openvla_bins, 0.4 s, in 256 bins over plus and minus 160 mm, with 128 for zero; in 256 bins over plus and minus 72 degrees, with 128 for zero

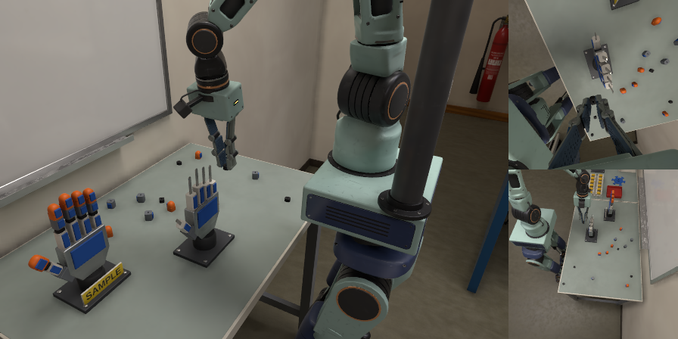R -64 -24 870, 9 78 62, -87 -24 43, 13. Base. Camera 644, 1 -88 -48

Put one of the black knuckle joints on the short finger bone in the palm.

100 119 141 128 127 127 0 128 128 128
